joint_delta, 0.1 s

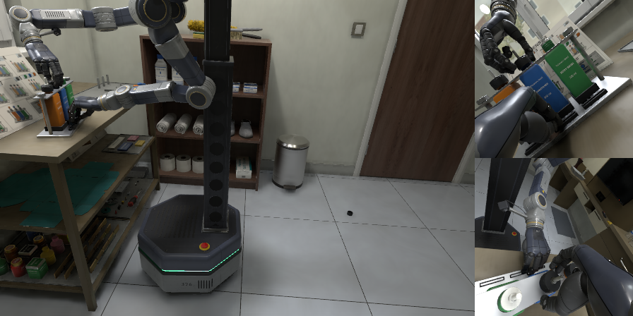R joints -2 81 -81 37 114 -96 -102, 500 45 933, 0 0 -100, -79 61 0, 47, tips 15 15 125, 23 78 125, 7 78 125, -10 40 66, -21 39 59. L joints 30 -28 -44 98 -87 -14 71, 438 51 790, 58 -2 -82, -82 2 -58, 0, tips 11 -48 121, 21 -47 125, 4 -53 127, -12 -47 121, -28 -49 110. Torso joints 578. Base. Camera -144 1173 1199, -5 -89 -45, -100 3 5

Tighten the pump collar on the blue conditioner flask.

R496500499494499497499501t500500500i500500500m500500500r500500500l500500500 L500501500496501499500500t504501501i500504499m500506497r500500500l500500500 B500500500
